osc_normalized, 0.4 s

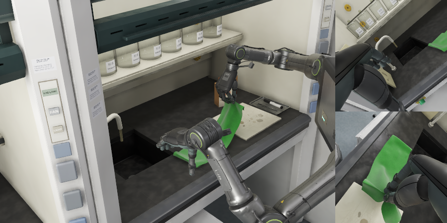R 454 -493 207, -23 -24 -94, 65 68 -34, 0, tips 18 45 150, 25 61 150, 5 62 151, -15 58 145, -33 60 130. L 686 202 344, 15 -20 -97, -55 80 -25, 114, tips 18 13 147, 25 -124 148, 5 -125 149, -15 -125 145, -33 -123 122. Camera 622 1296 1117, 8 -88 -47, -100 -7 -5

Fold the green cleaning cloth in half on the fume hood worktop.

[0.204, 0.202, 0.387, 0.122, -0.115, 0.000, 1.00, 0.000, 0.000, 0.000, 0.000, 0.000, 0.000, 0.000, 0.000, 0.000, 0.000, 0.000, 0.000, 0.000, 0.000, 0.000, 0.000, -0.001, 0.000, 0.000, 0.000, 0.000, -1.00, 0.000, 0.000, 0.000, 0.000, 0.000, 0.000, 0.000, 0.000, 0.000, 0.000, 0.000, 0.000, 0.000, 0.000, 0.000]
